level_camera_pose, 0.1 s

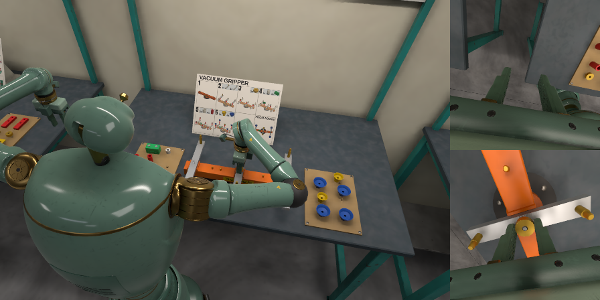R 89 907 769, 0 100 0, 26 0 96, 29. L -641 777 873, 0 100 0, 98 0 -18, 45. Base. Camera 1019, 2 72 69, 100 -3 0
R522727442500600500526500596029 L340694468500600500598500482045 B500500500

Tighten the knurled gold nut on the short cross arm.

R522727442500600500571500571019
